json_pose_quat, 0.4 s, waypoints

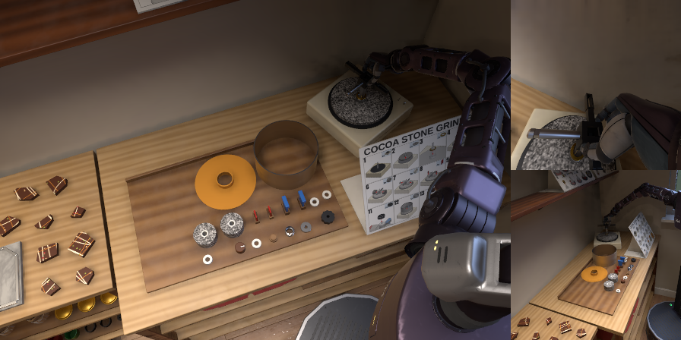R 358 -661 201, 24 18 -95, 63 -77 2, 20, tips 12 17 104, 12 60 105, 5 38 53, -9 37 47, -18 35 43. Base. Camera 218 189 1156, 27 -39 -88, -88 -46 -7
{"arm": {"position": [0.358, -0.661, 0.201], "rotation": [0.045, -0.930, -0.334, -0.147], "gripper": 0.020, "thumb": [0.012, 0.017, 0.104], "index": [0.012, 0.060, 0.105], "middle": [0.005, 0.038, 0.053], "ring": [-0.009, 0.037, 0.047], "little": [-0.018, 0.035, 0.043]}, "base": [0.000, 0.000, 0.000]}

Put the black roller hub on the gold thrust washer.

{"arm": {"position": [0.358, -0.660, 0.170], "rotation": [0.044, -0.930, -0.334, -0.147], "gripper": 0.005, "thumb": [0.014, 0.039, 0.098], "index": [0.016, 0.037, 0.098], "little": [-0.018, 0.034, 0.043]}}
